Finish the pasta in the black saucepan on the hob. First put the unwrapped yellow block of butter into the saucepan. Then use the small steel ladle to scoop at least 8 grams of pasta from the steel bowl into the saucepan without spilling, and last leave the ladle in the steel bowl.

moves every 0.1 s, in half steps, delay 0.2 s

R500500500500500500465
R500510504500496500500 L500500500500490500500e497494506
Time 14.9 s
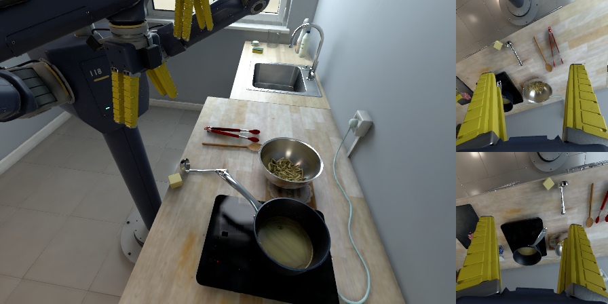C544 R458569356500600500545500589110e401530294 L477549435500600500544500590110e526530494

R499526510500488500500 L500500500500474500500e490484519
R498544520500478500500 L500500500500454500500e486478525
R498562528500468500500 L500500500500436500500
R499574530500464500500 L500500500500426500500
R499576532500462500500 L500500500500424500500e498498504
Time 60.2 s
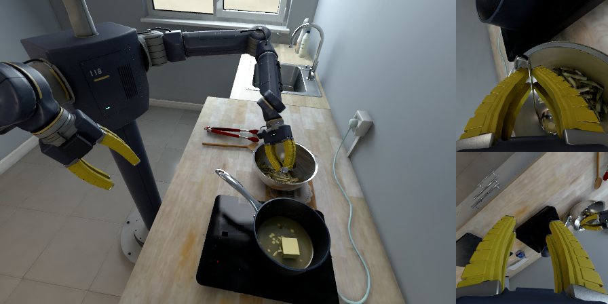C544 R441597334537591517567461563057e351568276 L556639374521565427427560532001e537571498

L489516491507500493500
L492512495506500496500
L496506496
hold
hold
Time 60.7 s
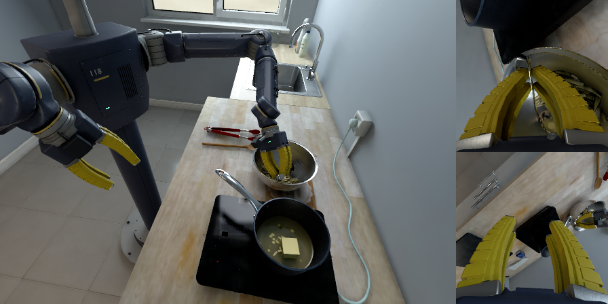C544 R440597334537591517567461563057e351568276 L553644371525568431431562536001e537573493

hold
hold
hold
hold
hold
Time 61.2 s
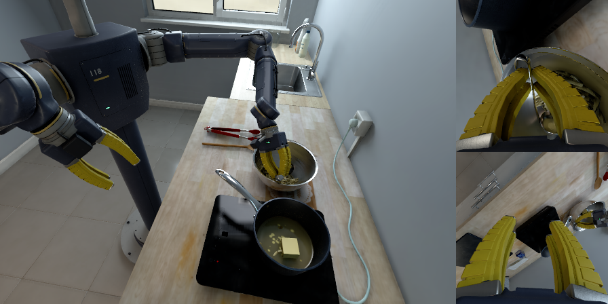C544 R440597334537591517567461563057e351568276 L553644371525568431431562536002e537573493

hold
hold
hold
hold
hold
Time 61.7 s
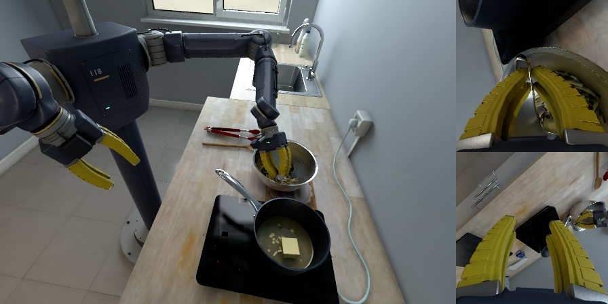C544 R440597334537591517567461563057e351568276 L553644371525568431431562536002e537573493

hold
hold
hold
hold
hold
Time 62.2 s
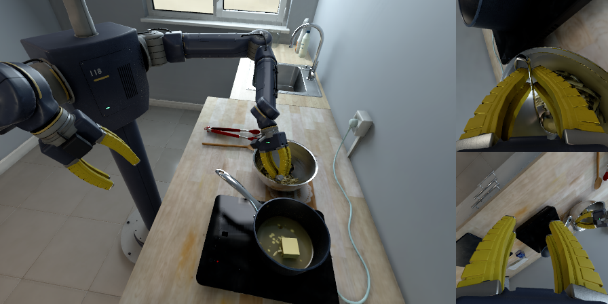C544 R440597334537591517567461563057e351568276 L553644371525568431431562536002e537573493

hold
hold
hold
hold
hold
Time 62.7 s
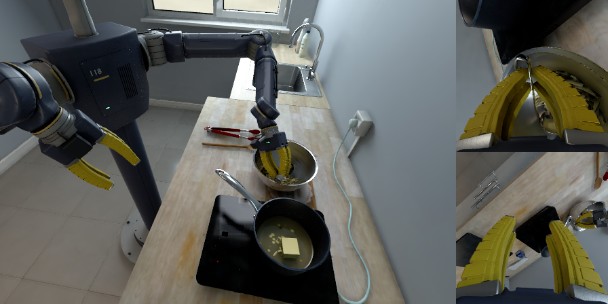C544 R440597334537591517567461563057e351568276 L553644371525568431431562536002e537573493

hold
hold
hold
hold
hold
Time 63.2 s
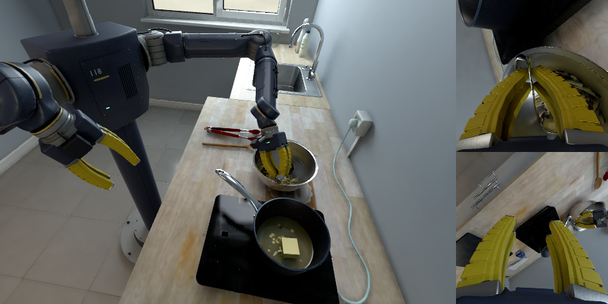C544 R440597334537591517567461563057e351568276 L553644371525568431431562536002e537573493

hold
hold
hold
hold
hold
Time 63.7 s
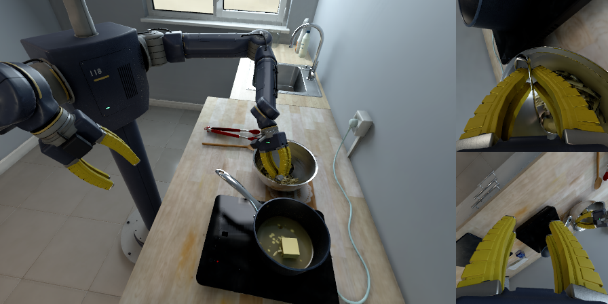C544 R440597334537591517567461563057e351568276 L553644371525568431431562536002e537573493

hold
hold
hold
hold
hold
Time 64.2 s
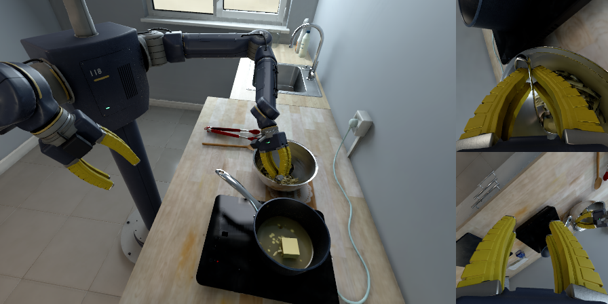C544 R440597334537591517567461563057e351568276 L553644371525568431431562536002e537573493

hold
hold
hold
hold
hold
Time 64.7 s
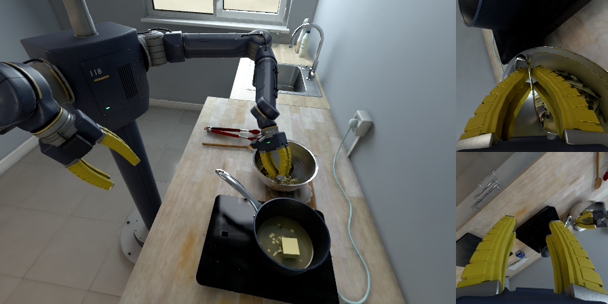C544 R440597334537591517567461563057e351568276 L553644371525568431431562536002e537573493

hold
hold
hold
hold
hold
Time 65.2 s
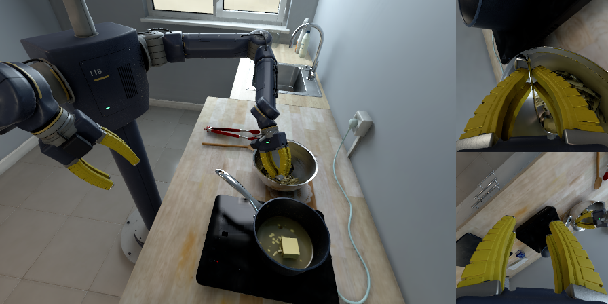C544 R440597334537591517567461563057e351568276 L553644371525568431431562536002e537573493

hold
hold
hold
hold
hold
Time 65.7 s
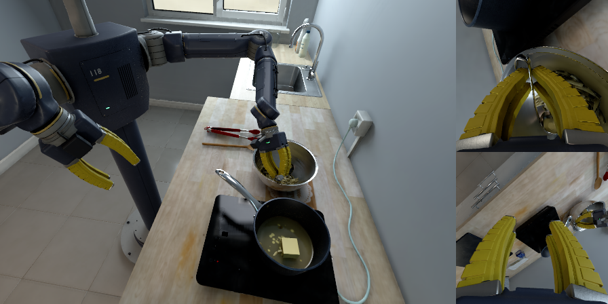C544 R440597334537591517567461563057e351568276 L553644371525568431431562536002e537573493

hold
hold
hold
hold
hold
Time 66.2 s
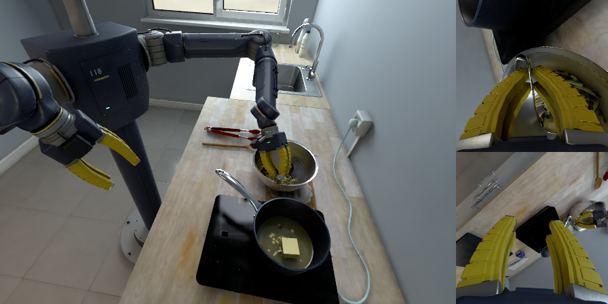C544 R440597334537591517567461563057e351568276 L553644371525568431431562536002e537573493

L500500500500500500526
hold
hold
hold
hold
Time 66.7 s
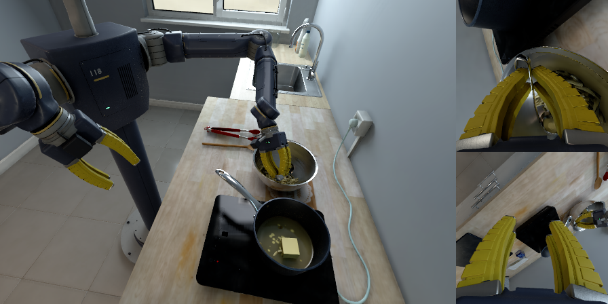C544 R440597334537591517567461563057e351568276 L553644371525568431431562536001e537573493

hold
hold
hold
hold
hold
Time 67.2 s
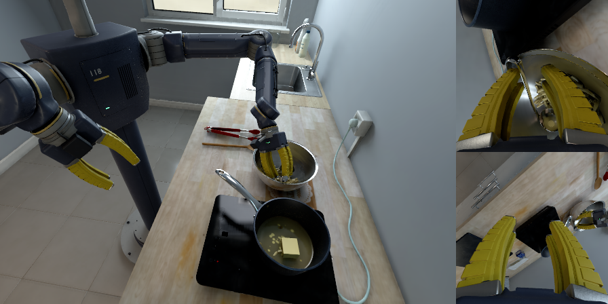C544 R440597334537591517567461563057e351568276 L553644371525568431431562536033e537573493

hold
L498496504
L497488510
L494478519
L490470525500498500500
